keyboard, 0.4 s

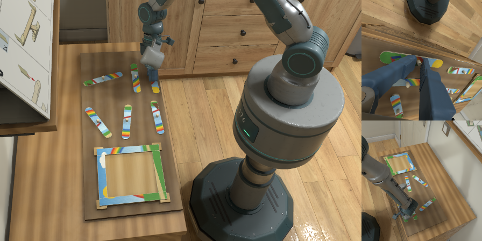R 11 1114 1074, 7 94 -33, 20 -34 -92, 14. Camera 1143, 8 78 62, 99 -10 0

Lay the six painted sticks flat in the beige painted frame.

> f1
